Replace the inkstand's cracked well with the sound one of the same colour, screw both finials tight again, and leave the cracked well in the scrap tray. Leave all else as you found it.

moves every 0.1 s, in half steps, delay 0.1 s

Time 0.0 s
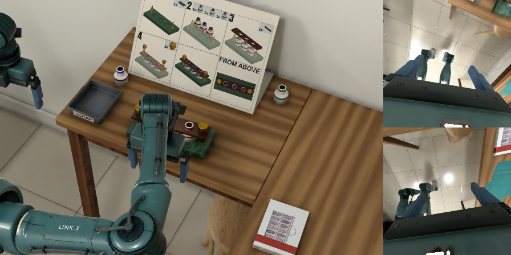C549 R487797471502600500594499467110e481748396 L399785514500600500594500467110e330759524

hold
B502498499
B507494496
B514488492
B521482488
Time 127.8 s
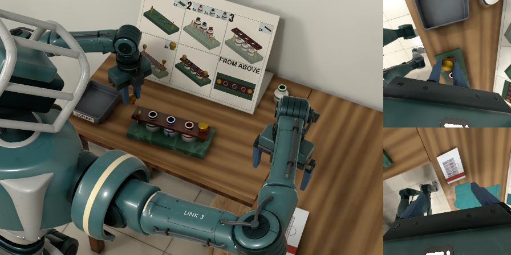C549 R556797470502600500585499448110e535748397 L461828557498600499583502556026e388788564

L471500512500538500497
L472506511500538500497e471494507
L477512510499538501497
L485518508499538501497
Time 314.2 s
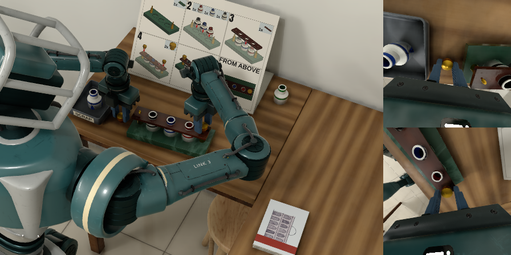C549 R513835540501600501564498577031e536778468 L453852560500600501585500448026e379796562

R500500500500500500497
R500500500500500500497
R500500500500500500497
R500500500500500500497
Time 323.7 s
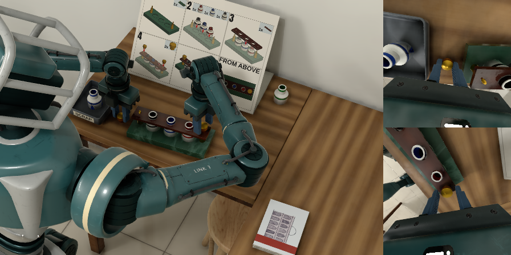C549 R513836539501600501564498576040e535784467 L453852560500600501585500448026e379796562

hold
R500500500500500500497
hold
R500500500500500500497
R500500500500500500497
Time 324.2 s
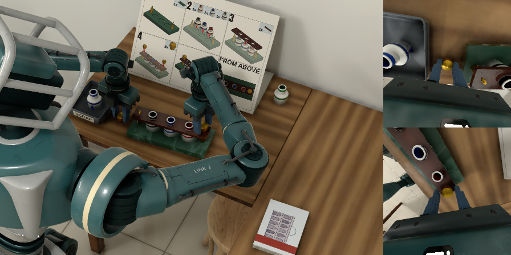C549 R513836539501600501565498576036e535784467 L453852560500600501585500448026e379796562

hold
R500500500500500500497
hold
R500500500500500500497
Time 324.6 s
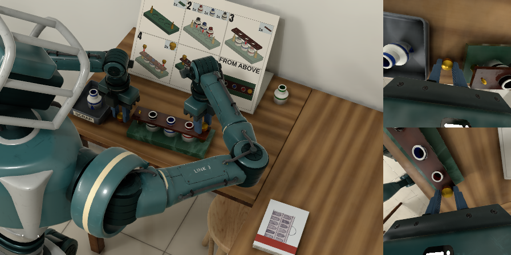C549 R513836539501600501565498576031e535784467 L453852560500600501585500448026e379796562

hold
R500500500500500500497
hold
R500500500500500500497
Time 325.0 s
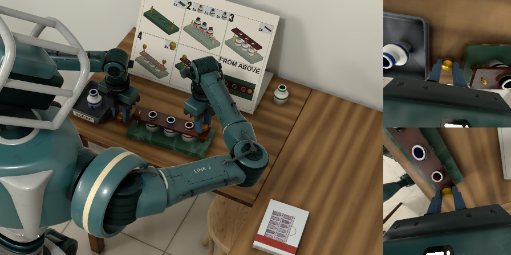C549 R513836539501600501565498576026e535784467 L453852560500600501585500448026e379796562

hold
R500500500500500500497
R500500500500500500497
hold
R500500500500500500497
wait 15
R500500500500516500500
R500500500500544500500
R500500500500564500500
R500500500500570500500
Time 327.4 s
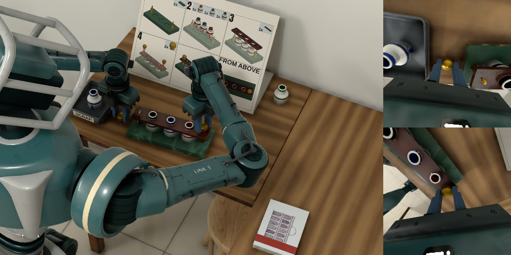C549 R513836539502600501586498550026e535785467 L453852560500600501585500448026e379796562

R500500500500572500500
R500500500500572500500
R500500500500572500500
R500500500500572500500
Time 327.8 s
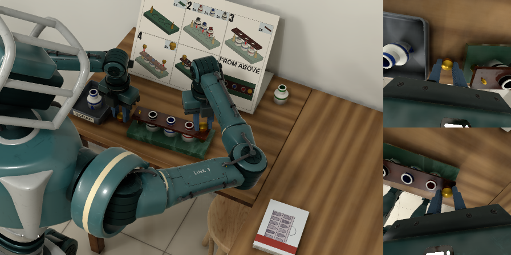C549 R513836539502600500600498506026e534787467 L453852560500600501585500448026e379796562

R500500500500572500500
R500500500500572500500
R500500500500570500500
R500500500500570500500
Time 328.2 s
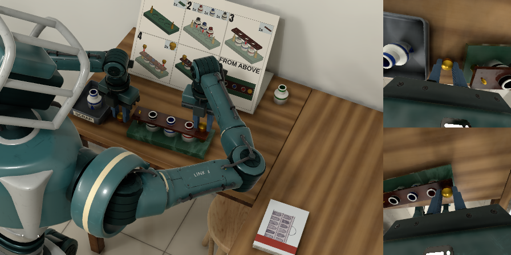C549 R514836539501600499589498454026e533789467 L453852560500600501585500448026e379796562

R500500500500572500500
R500500500500572500500
R500500500500572500500
R500500500500570500500
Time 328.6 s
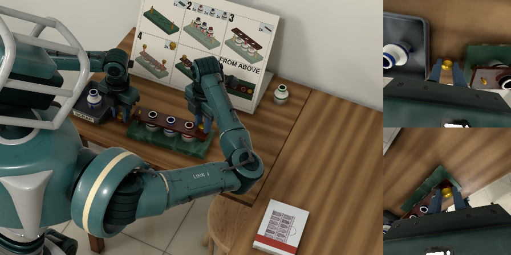C549 R514836539501600498554498416026e532792467 L453852560500600501585500448026e379796562

R500500500500570500500
R500500500501572499500
R500500500501572499500
R500500500500572500500
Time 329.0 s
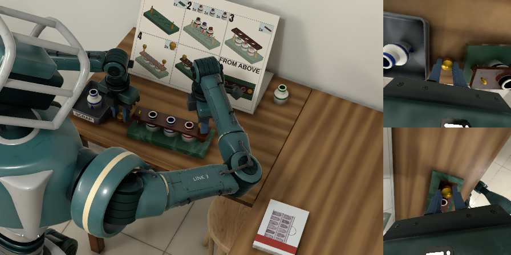C549 R514836538500600499504499400026e531794467 L453852560500600500585500448026e379796562

R500500500500572500500
R500500500500556500500
R500500500500528500500
hold
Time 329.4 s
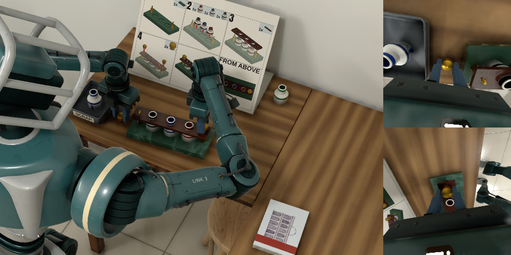C549 R513836538500600499466499406026e530797467 L453852560500600501585500448026e379796562

hold
R500500500500500500514e480534504
Re464556508
hold
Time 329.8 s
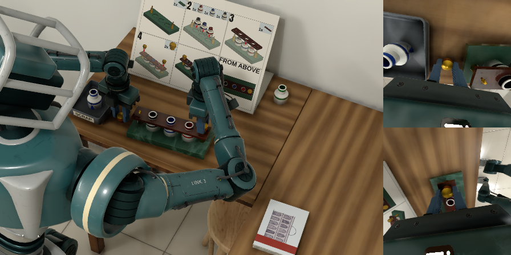C549 R513836538500600499465499406036e526803468 L453852560500600500585500448026e379796562

hold
hold
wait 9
R500500500500500500497
hold
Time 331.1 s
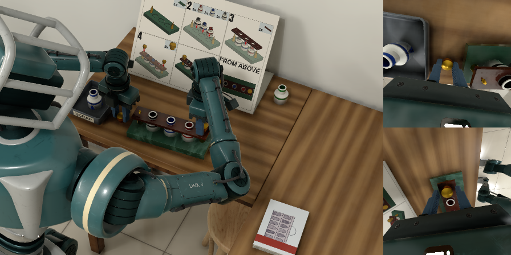C549 R513836538500600499465499406039e526804468 L453852560500600501585500448026e379796562

R500500500500500500497
hold
R500500500500500500497
hold
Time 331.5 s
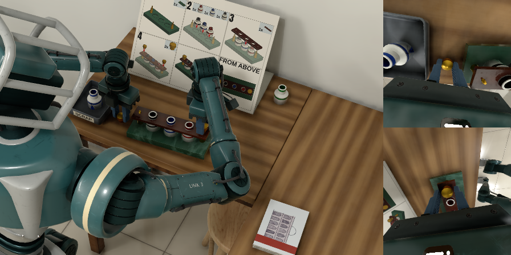C549 R513836538500600499465499406031e526804468 L453852560500600501585500448026e379796562

R500500500500500500497
hold
R500500500500500500497
hold
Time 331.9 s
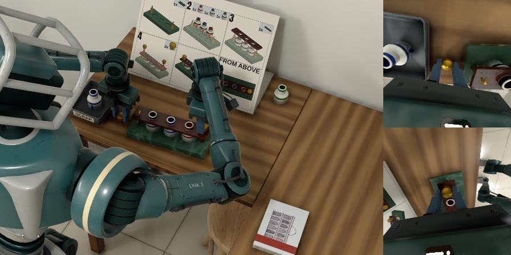C549 R513836538500600499465499406026e526804468 L453852560500600501585500448026e379796562

R500500500500500500497
hold
R500500500500500500497
R500500500500500500497
hold
R500500500500500500497
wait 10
R500500500500506500500
R500500500500518500500
R500500500500528500500
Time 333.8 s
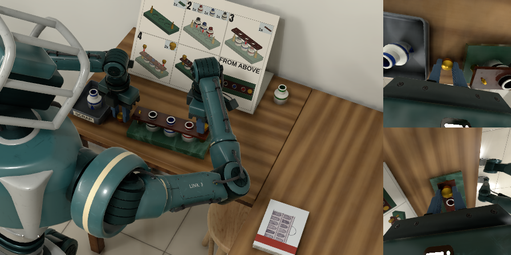C549 R513836538500600499457499410026e525804468 L453852560500600501585500448026e379796562

R500500500500532500500
R500500500500532500500
R500500500500532500500
R500500500500530500500
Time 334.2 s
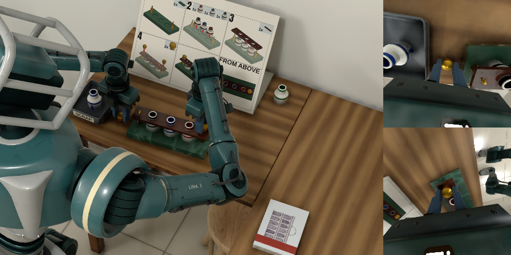C549 R513836538499600499437499422026e524806468 L453852560500600501585500448026e379796562

R500500500500530500500
R500500500500532500500
R500500500500524500500
R500500500500512500500
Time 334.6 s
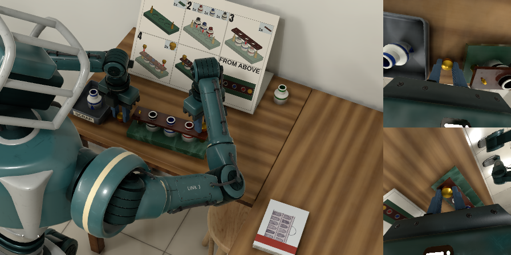C549 R513836538499600499424499435026e523807469 L453852560500600501585500448026e379796562

hold
hold
R500500500500500500515
hold
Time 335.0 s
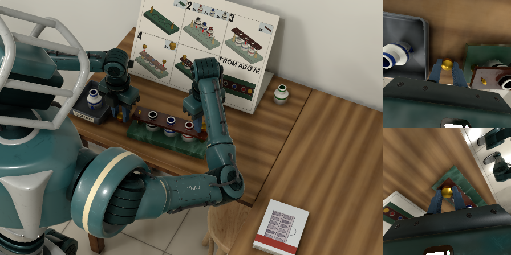C549 R513836538499600499423499436030e523807469 L453852560500600501585500448026e379796562

hold
hold
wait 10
R500500500500486500500
R500500500500462500500
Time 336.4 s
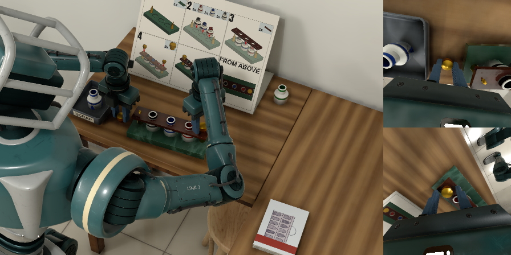C549 R513836538499600499424499435041e523807469 L453852560500600501585500448026e379796562

R500500500500444500500
R500500500500438500500
R500500500500438500500
R501500499500438500500
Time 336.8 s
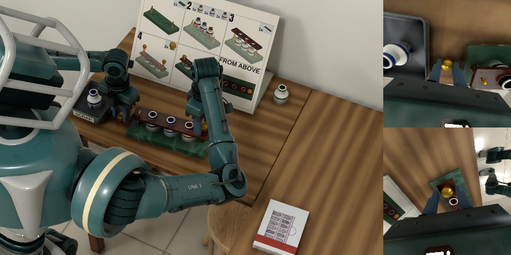C549 R513836538500600499455499411041e525805468 L453852560500600501585500448026e379796562

R500500500501438501500
R500500500501438501500
R500500500500438500500
R500500500500436500500
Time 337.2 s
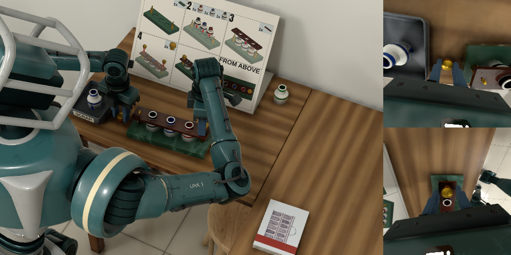C549 R514836538500600499500499400041e527802468 L453852560500600501585500448026e379796562

R501500501500438500500
R500500500500438500500
R500500500500438500500
R500498500500438500500
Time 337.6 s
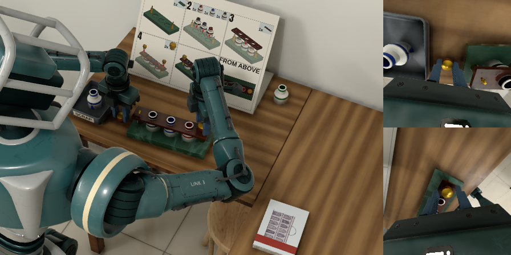C549 R514836539500600499546499411041e528800467 L453852560500600501585500448026e379796562

R500500500500438500500
R500500500500438500500
R500500500500438500500
R500500500501438501500
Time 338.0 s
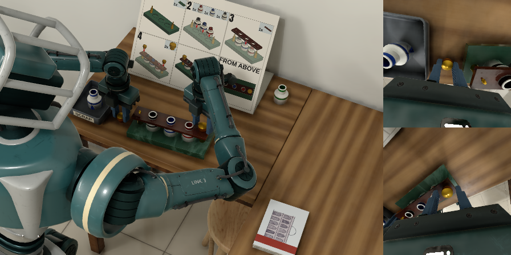C549 R514836539501600499580499441041e529798467 L453852560500600501585500448026e379796562

R500500500501438501500
R500500500500438500500
R499500499500436500500
R500500500500438500500
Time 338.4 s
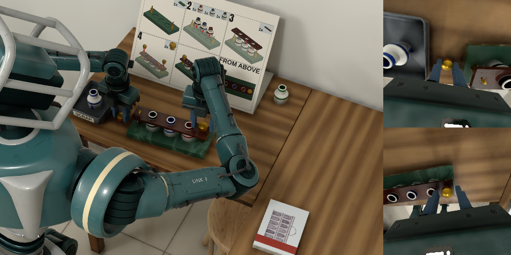C549 R513836539500600500599500483041e530796467 L453852560500600501585500448026e379796562

R500500500501438499500
R500500500500438500500
R500500500500438500500
R500500500500438500500
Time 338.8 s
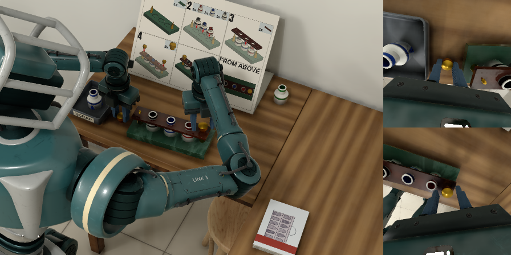C549 R513836539500600500596500529041e531794467 L453852560500600501585500448026e379796562

R500500500500438500500
R500500500500452500500
R500500500500476500500
hold
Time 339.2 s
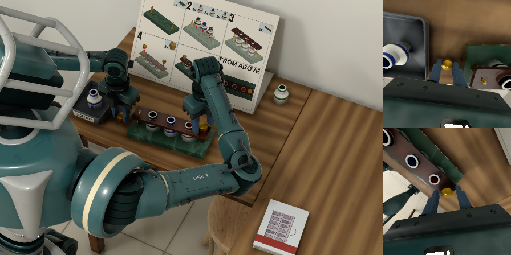C549 R513836539500600501577499563041e532793467 L453852560500600500585500448026e379796562

hold
hold
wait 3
R500500500500500500497
hold
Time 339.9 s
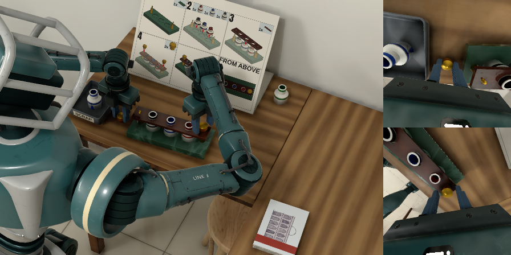C549 R513836539500600501577499564038e532793467 L453852560500600500585500448026e379796562

R500500500500500500497
hold
R500500500500500500497
hold
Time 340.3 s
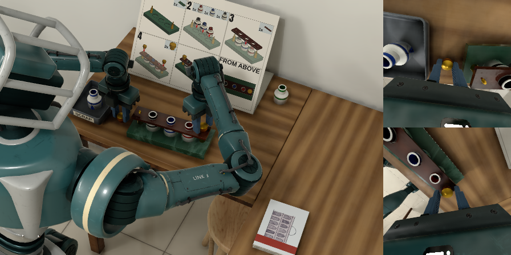C549 R513836539500600501577499564032e532793467 L453852560500600500585500448026e379796562

R500500500500500500497
hold
R500500500500500500497
hold
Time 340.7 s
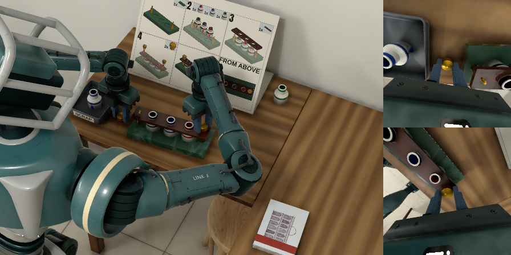C549 R513836539500600501577499564026e532793467 L453852560500600500585500448026e379796562

R500500500500500500497
hold
R500500500500500500497
R500500500500500500497
R500500500500500500497
hold
R500500500500500500497
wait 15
R500500500500518500500
R500500500500550500500
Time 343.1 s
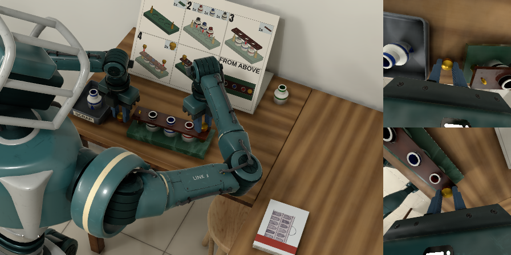C549 R513836539500600501578499563026e532793467 L453852560500600500585500448026e379796562

R500500500500572500500
R500500500500580500500
R500500500500580500500
R500500500500580500500
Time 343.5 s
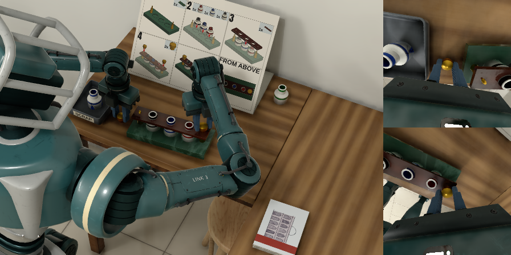C549 R513836539501600501599499515026e530796467 L453852560500600500585500448026e379796562

R500500500500580500500
R500500500500580500500
R500500500500582500500
R500500500500580500500
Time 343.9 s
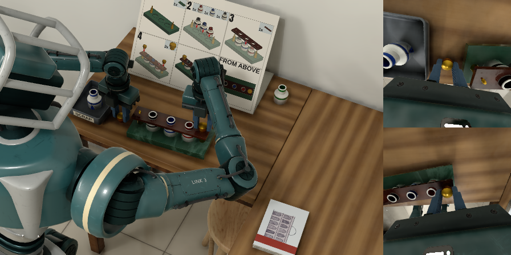C549 R514836539501600500590499457026e529799467 L453852560500600500585500448026e379796562

R500500500500580500500
R500500500500580500500
R500500500500582500500
R500500500499582501500
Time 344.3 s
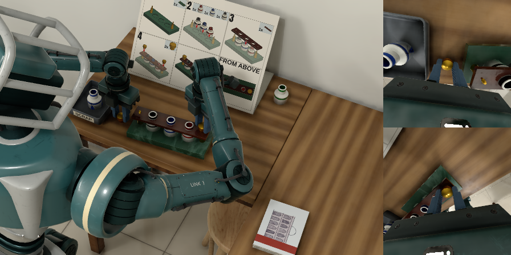C549 R514836539501600500551499414026e526803468 L453852560500600500585500448026e379796562

R500500500499580501500
R500500500500580500500
R500500500500580500500
R500500500500580500500
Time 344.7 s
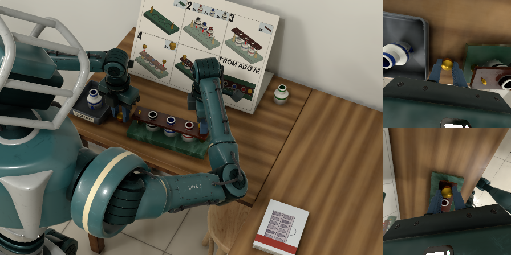C549 R514836538500600499493499400026e523807468 L453852560500600501585500448026e379796562

R500500500499580499500
R500500500499582499500
R500500500500580500500
R500500500500562500500
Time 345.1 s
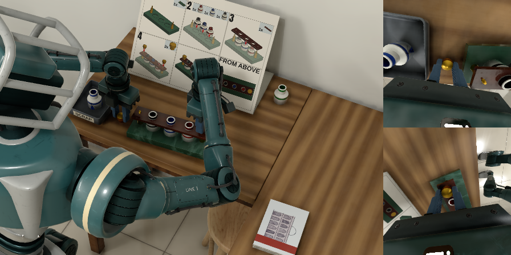C549 R513836538500600499438499422026e519811470 L453852560500600500585500448026e379796562

R500500500500530500500
R500500500500508500500
hold
hold
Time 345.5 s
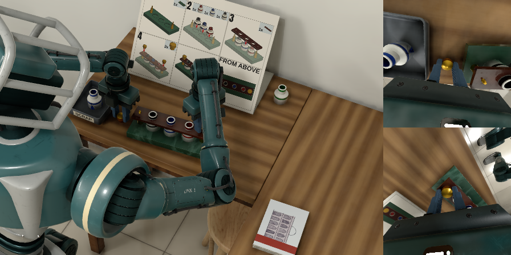C549 R513836538499600499423499436026e518811470 L453852560500600501585500448026e379796562

R500500500500500500515
hold
hold
hold
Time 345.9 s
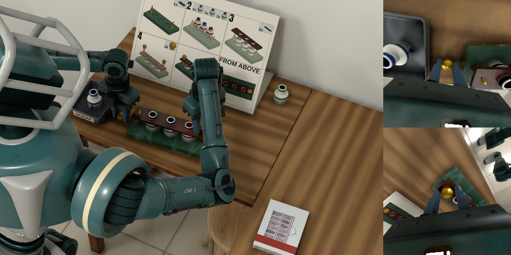C549 R513836538499600499423499436041e518811470 L453852560500600501585500448026e379796562

hold
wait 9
R500500500500486500500
R500500500500462500500
R500500500500444500500
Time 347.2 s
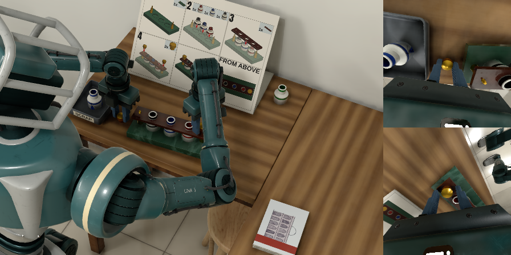C549 R513836538500600499432499427041e519811470 L453852560500600501585500448026e379796562

R500500500500438500500
R500500500500438500500
R500500500500438500500
R501500501501436501500
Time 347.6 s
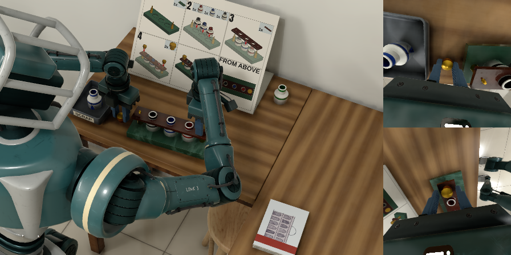C549 R513836538500600499471499404041e522808469 L453852560500600501585500448026e379796562

R500500500501438501500
R500500500500438500500
R500500500500438500500
R501500499500438500500
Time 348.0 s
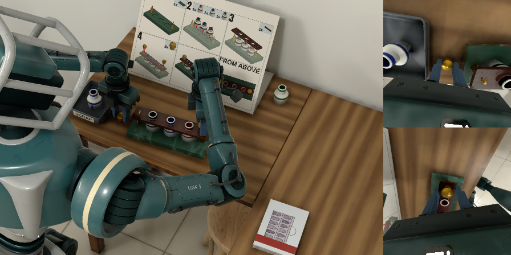C549 R514836538500600499518499402041e524806468 L453852560500600501585500448026e379796562

R501500499500438500500
R500500500500438500500
R499500501500438500500
R500500500500438500500
